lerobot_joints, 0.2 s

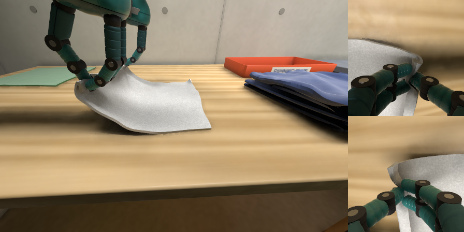R joints 114 16 -68 47 -89 79 -35, 598 134 89, 4 27 -96, 1 -96 -27, 0, tips 0 -10 146, 12 2 147, -12 2 147. L joints 114 53 -80 122 94 -99 4, 397 128 90, 4 28 -96, -2 96 28, 0, tips 0 14 144, 12 0 146, -12 -1 145. Torso joints 402. Base. Head 0 32. Camera 188 0 151, 85 0 -53, 0 -100 0
{"right_j1.pos": 113.5, "right_j2.pos": 15.5, "right_j3.pos": -67.6, "right_j4.pos": 47.5, "right_j5.pos": -89.1, "right_j6.pos": 79.0, "right_j7.pos": -35.1, "right_grip.pos": 0, "right_thumb_x.pos": 0.0, "right_thumb_y.pos": -10.3, "right_thumb_z.pos": 145.8, "right_index_x.pos": 11.5, "right_index_y.pos": 2.0, "right_index_z.pos": 147.0, "right_middle_x.pos": -11.5, "right_middle_y.pos": 1.6, "right_middle_z.pos": 146.9, "left_j1.pos": 113.6, "left_j2.pos": 53.2, "left_j3.pos": -79.8, "left_j4.pos": 122.1, "left_j5.pos": 93.7, "left_j6.pos": -99.4, "left_j7.pos": 4.1, "left_grip.pos": 0, "left_thumb_x.pos": 0.0, "left_thumb_y.pos": 13.5, "left_thumb_z.pos": 144.1, "left_index_x.pos": 11.5, "left_index_y.pos": -0.2, "left_index_z.pos": 146.0, "left_middle_x.pos": -11.5, "left_middle_y.pos": -0.6, "left_middle_z.pos": 145.2, "t1.pos": 402.1, "forward.pos": 0.0, "left.pos": 0.0, "turn_left.pos": 0.0, "pan.pos": 0.1, "tilt.pos": 32.0}

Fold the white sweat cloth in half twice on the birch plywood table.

{"right_j1.pos": 112.3, "right_j2.pos": 12.6, "right_j3.pos": -68.0, "right_j4.pos": 44.5, "right_j5.pos": -90.0, "right_j6.pos": 75.8, "right_j7.pos": -35.9, "right_grip.pos": 0, "right_thumb_x.pos": 0.0, "right_thumb_y.pos": 20.9, "right_thumb_z.pos": 125.3, "right_index_x.pos": 11.5, "right_index_y.pos": -23.9, "right_index_z.pos": 131.2, "right_middle_x.pos": -11.5, "right_middle_y.pos": -24.0, "right_middle_z.pos": 131.5, "left_j1.pos": 111.1, "left_j2.pos": 55.0, "left_j3.pos": -81.6, "left_j4.pos": 123.6, "left_j5.pos": 90.5, "left_j6.pos": -98.6, "left_j7.pos": 3.3, "left_grip.pos": 0, "left_thumb_x.pos": 0.0, "left_thumb_y.pos": -14.0, "left_thumb_z.pos": 128.2, "left_index_x.pos": 11.5, "left_index_y.pos": 22.2, "left_index_z.pos": 132.3, "left_middle_x.pos": -11.5, "left_middle_y.pos": 19.6, "left_middle_z.pos": 133.1, "t1.pos": 402.1, "forward.pos": 0.1, "left.pos": 0.2, "turn_left.pos": 0.0, "pan.pos": 0.0, "tilt.pos": 32.0}
